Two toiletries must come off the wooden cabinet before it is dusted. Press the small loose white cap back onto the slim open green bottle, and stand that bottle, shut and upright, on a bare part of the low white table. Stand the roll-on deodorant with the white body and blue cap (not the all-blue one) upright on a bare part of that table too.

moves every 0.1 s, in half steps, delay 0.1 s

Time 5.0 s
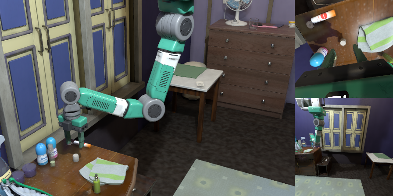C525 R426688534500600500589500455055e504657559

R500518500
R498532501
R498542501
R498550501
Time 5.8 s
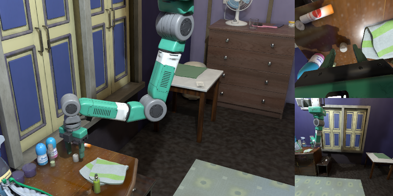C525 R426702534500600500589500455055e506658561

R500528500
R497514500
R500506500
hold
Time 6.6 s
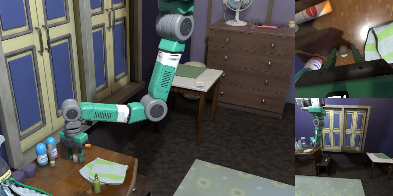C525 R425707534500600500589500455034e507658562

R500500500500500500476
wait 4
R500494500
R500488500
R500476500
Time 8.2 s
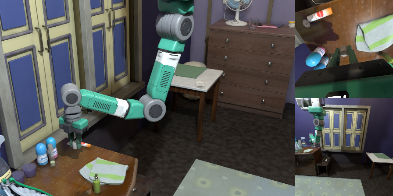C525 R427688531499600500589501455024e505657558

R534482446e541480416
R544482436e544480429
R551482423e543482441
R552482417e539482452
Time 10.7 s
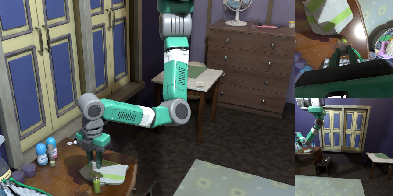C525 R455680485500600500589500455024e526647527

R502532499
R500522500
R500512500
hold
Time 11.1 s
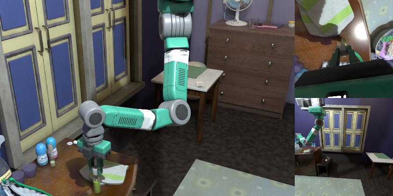C525 R455686485500600500589500455024e526648529

hold
hold
hold
R500502500
R500504500e504496495
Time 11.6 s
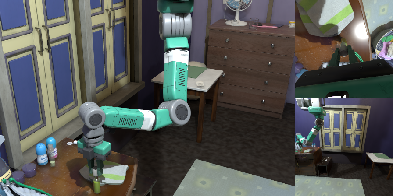C525 R455687485500600500589500455024e526648530

R498508501
R500510500
R498514501
R500514500
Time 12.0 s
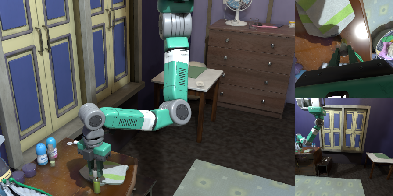C525 R455688485500600500589500455024e527648529

R500510500
R500506500
R500504500
hold
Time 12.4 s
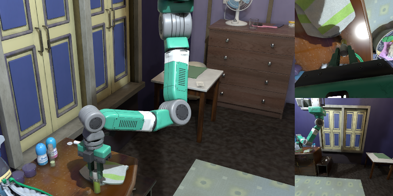C525 R455690485500600500589500455024e527649530

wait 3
R500502500
R500506500
R500508500
R500508500
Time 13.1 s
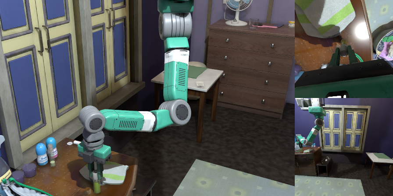C525 R455691485500600500589500455024e527649530

R500510500
R500514500
R501518502
R501518502
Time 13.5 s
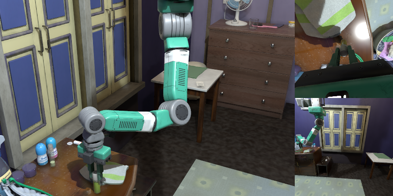C525 R455691485500600500589500455024e527649530

R501522502
hold
R502524503
hold
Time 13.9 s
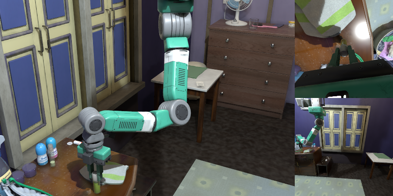C525 R454692484500600499589500455024e527649531

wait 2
R504518505
R504514505
R502508506
R502500506
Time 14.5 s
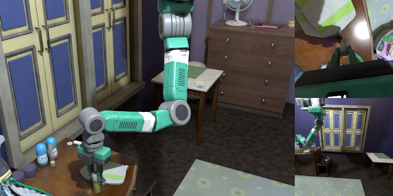C525 R454692484499600499589500455024e527649531

R502494506
R501488504
R500484500
R500488500
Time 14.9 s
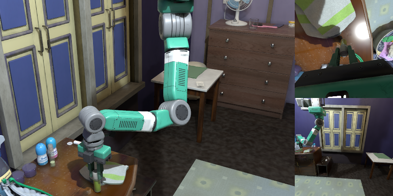C525 R455690485500600500589500455024e527649531

hold
R500498500
hold
hold
hold
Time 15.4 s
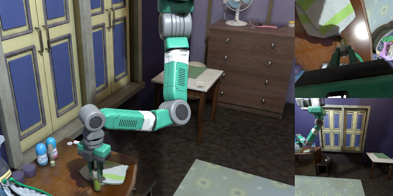C525 R455689485500600500589500455024e526649530

R501492502
R501480502498500501500
R501466502497500502500
R501460502495500504500
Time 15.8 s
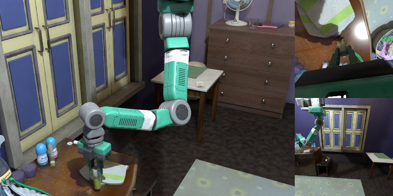C525 R455687485499600499589500455024e527649530

R501462502
R501470502496500501500
R501484502
hold
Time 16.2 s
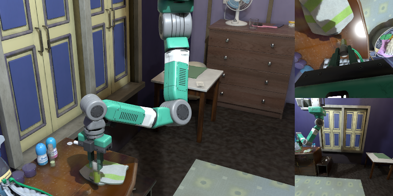C525 R455680486498600496589500455024e527648530

R500500500
hold
hold
hold
hold
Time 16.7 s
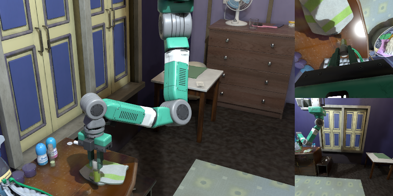C525 R455680486498600496589500455024e527648530

B498500500
B495500500
B491500500
B488500500
B484500500
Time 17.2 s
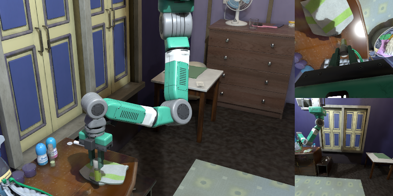C525 R456680487498600496589500455024e528648531

B480500500
B477500500
B473500500
B470500500
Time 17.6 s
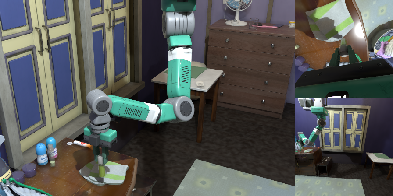C525 R459680494498600496589500455024e531648538

B466500500
B463500500
B460500500
B457500500
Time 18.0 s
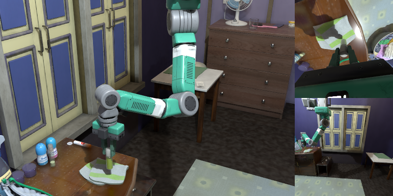C525 R465680506498600496589500455024e537648550

B453500500
B451500500
B448500500
B445500500
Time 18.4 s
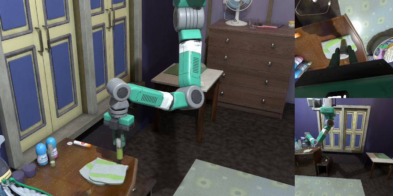C525 R474680524498600496589500455024e546648567

B443500500
B440500500
B437500500
B435500500
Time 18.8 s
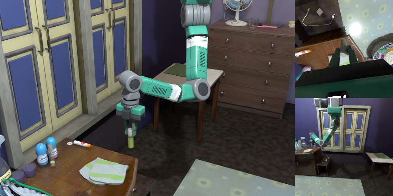C525 R486680547498600496589500455024e559648594

B433500500
B431500500
B429500499
B427501499
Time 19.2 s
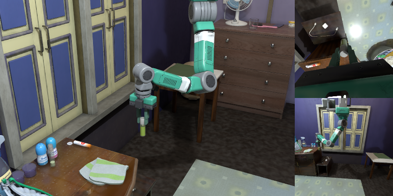C525 R499680572498600496589500455024e572648620

B426501500
B425500500
B424499500
B422500500
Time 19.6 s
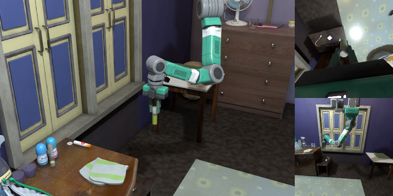C525 R511680597498600496589500455024e583648640

R501500502 B421500500
B421500500
B420500500
B420500500
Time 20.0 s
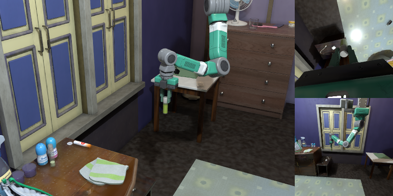C525 R525680626498600496589500455024e597648670

B419500500
B420500500
B421500500
B420500500
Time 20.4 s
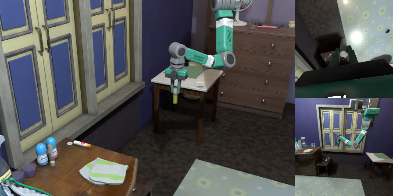C525 R540680656498600496589500455024e612648700

B420500500
B420500500
B421500500
B423500500
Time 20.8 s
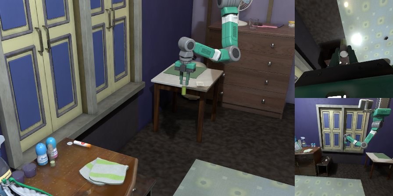C525 R555680685498600496589500455024e627648729

B424500500
B424500500
B426500500
B428500499
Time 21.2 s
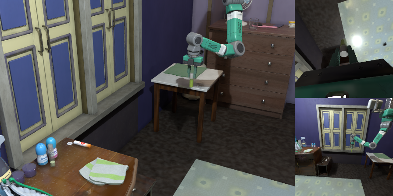C525 R569680714498600496589500455024e641648757

B431500499
B433500500
B434500500
B436500500
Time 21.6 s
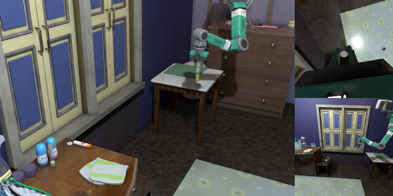C525 R582680740498600496589500455024e654648784

B438500500
B441499500
B444499500
B446500500
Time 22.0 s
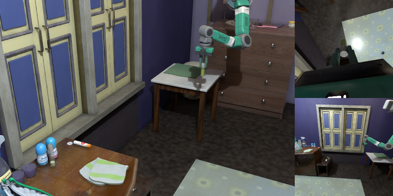C525 R594680763498600496589500455024e666648807

B449501500
B452500500
B455500500
B458500500
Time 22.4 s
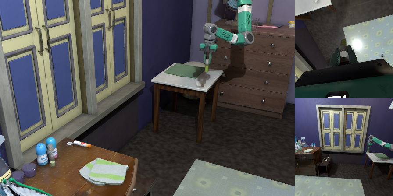C525 R604680782498600496589500455024e676648826

B461500500
B464500500
B468500500
B472500500
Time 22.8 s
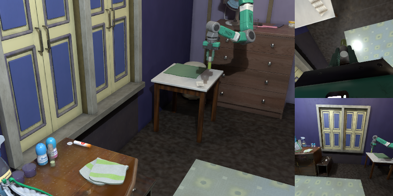C525 R611680797498600496589500455024e683648841

B475500500
B479500500
B482500500
B486500500
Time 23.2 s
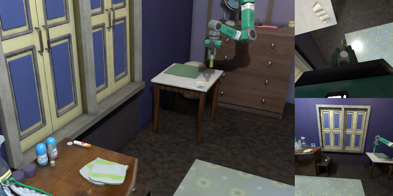C525 R616680807498600496589500455024e688648850

B489500500
B493500500
hold
hold
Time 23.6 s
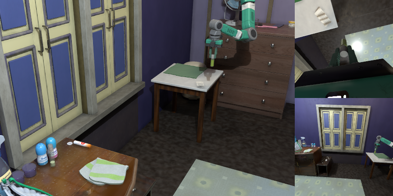C525 R618680811498600496589500455024e690648854

hold
hold
hold
R498502504
R493504508
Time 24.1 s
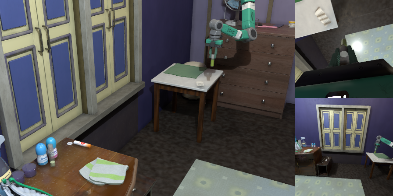C525 R618680811498600496589500455024e690648854

R488508517
R481512525
R475516537
R470520543
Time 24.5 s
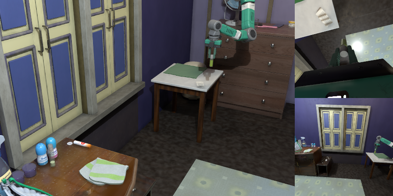C525 R616681813498600496589500455024e689649856

R465522547
R462526552
R458528557
R455530563
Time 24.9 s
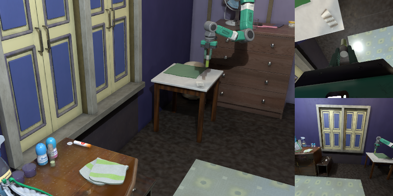C525 R610685822498600496589500455024e686651860

R451532568
R451532571e478506517
R450532573e477504515
R450532576e475504514
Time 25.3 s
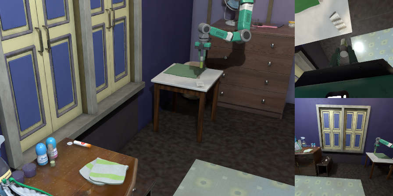C525 R601691835498600496589500455024e682653864

R449534575
R449534575
R449534572
R450534569
